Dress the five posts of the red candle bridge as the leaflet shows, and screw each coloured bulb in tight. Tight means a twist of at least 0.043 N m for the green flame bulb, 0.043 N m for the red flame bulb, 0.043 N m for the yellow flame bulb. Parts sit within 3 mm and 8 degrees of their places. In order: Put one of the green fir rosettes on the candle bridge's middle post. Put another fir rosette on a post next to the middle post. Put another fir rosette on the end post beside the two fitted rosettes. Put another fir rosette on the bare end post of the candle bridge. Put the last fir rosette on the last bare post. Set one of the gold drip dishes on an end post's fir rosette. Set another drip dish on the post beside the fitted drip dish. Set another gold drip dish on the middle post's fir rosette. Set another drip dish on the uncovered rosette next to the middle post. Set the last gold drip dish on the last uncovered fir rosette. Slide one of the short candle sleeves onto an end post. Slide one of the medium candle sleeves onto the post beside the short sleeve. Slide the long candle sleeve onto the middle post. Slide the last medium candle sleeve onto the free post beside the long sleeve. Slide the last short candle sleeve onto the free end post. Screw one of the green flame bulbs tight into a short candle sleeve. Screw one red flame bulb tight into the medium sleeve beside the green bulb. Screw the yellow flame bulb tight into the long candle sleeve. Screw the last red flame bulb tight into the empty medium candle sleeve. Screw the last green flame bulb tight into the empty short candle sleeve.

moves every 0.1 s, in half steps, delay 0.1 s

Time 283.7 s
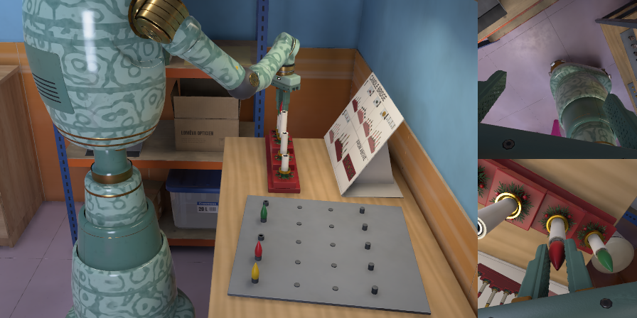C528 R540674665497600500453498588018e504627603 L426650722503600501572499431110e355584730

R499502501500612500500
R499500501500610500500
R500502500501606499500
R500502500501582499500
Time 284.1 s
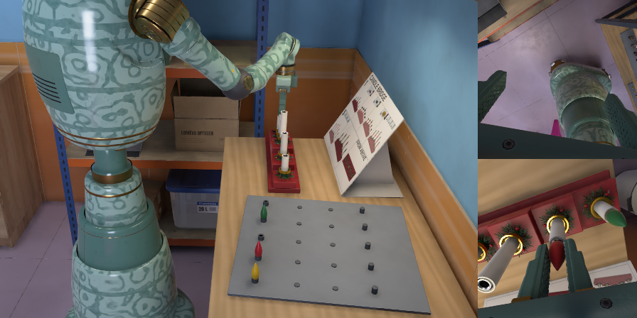C528 R541674665498600503532498595018e500628606 L427650722503600501572499431110e355584730

R500502500500546500514
R500502500500480500509
R500500500500420500500
R500498500500392500500
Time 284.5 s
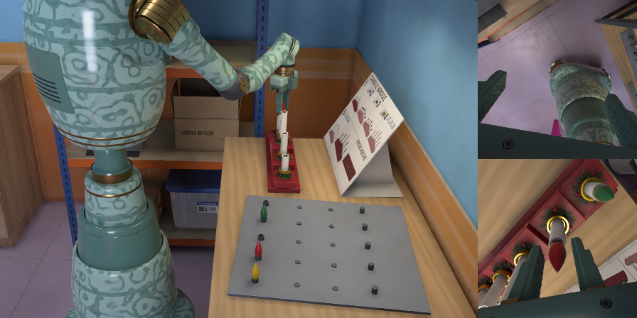C528 R541674665499600503542498591027e500628606 L427650723503600501572498431110e355584730

R500498500501386501500
R499498499501386501500
R500498497500386500500
R501498499500388500500
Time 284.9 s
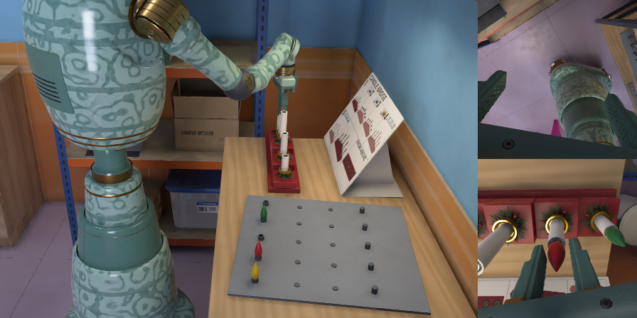C528 R540674665497600501461498592027e504627603 L427650723503600501572498431110e355584730

R500498500500388500500
R500500500500388500500
R500500500500386500500
R500498497500386500500
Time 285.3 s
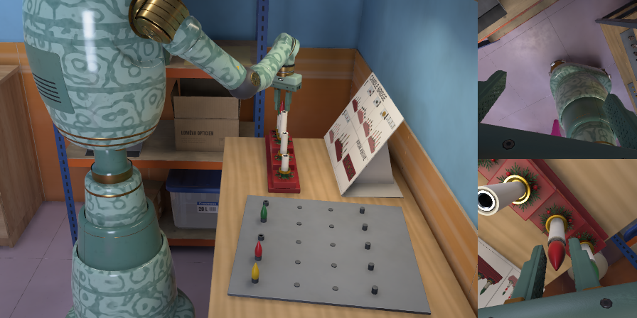C528 R540674665497600499410498543027e507625601 L427650723503600501572498431110e355584730

R499498499500386500500
R500498500500386500500
R500500500500386500500
R500500500500386500500
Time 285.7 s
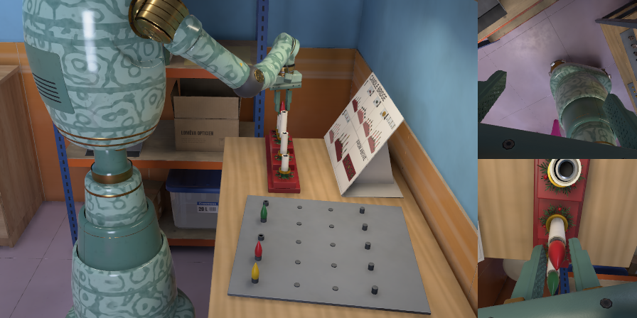C528 R541674664499600496412498452027e510623599 L427650723503600501572499431110e355584730

R499498499500386500500
R500498500500388500500
R500500500500388500500
R500500500500386500500
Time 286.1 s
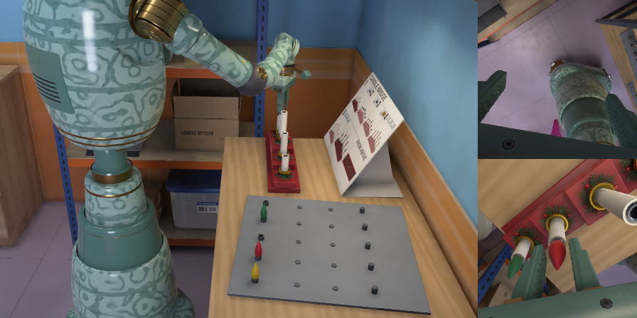C528 R541674664502600497476498403027e512621599 L427650722503600501572499431110e355584730

R500498500500386500500
R499498499500386500500
R499498499500386500500
R500498500500386500500
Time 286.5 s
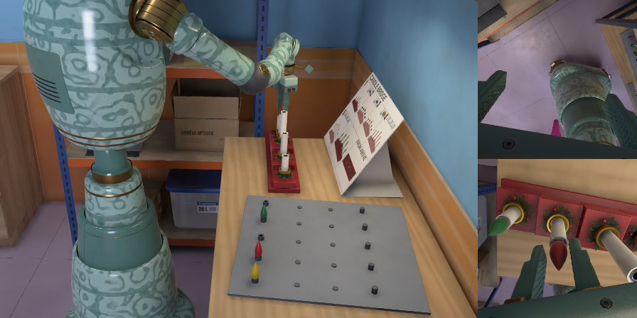C528 R542674665504600499557497418027e514620598 L427650723503600501572499431110e355584730

R500498500500392500500
R499500499500410500500
R500500500501432501500
R500498500501462501500
